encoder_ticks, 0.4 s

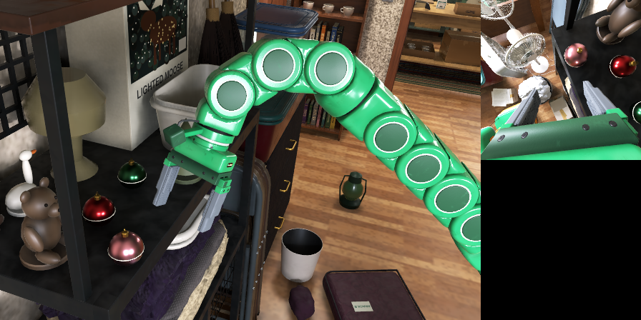R joints -14 16 0 1 18 36 124, 767 281 1281, 20 36 -91, 97 -22 12, 84. Camera 522 829 1734, 23 -83 -50, -95 -31 7
1893,2230,2048,2064,2257,2459,3456,84

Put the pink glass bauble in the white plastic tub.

1859,2234,2034,2067,2197,2406,3754,84
